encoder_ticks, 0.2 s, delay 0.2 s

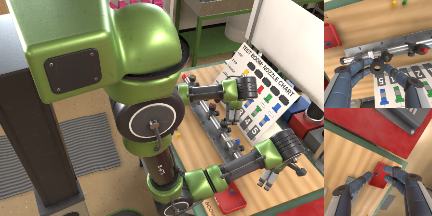R joints 11 5 107 17 -86 148, 510 -283 1047, -14 -5 -99, -90 -40 15, 25, tips 0 -21 145, 12 21 147, -12 20 146. L joints -30 25 76 -41 -101 -94, 580 14 1044, 1 0 -100, 44 90 1, 23, tips 0 20 145, 12 -19 146, -12 -20 146. Torso joints 816. Base. Camera -74 -560 1904, 35 61 -70, 88 -47 3
2173,2105,3264,2247,1073,3734,25,0,-21,145,12,21,147,-12,20,146,1705,2336,2918,1579,895,973,23,0,20,145,12,-19,146,-12,-20,146,816,0,0,2048

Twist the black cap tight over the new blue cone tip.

2194,2103,3267,2243,1069,3731,25,0,-21,145,12,21,146,-12,20,147,1644,2451,2729,1623,772,1251,8,0,-3,135,12,-2,140,-12,-1,139,816,0,0,2048
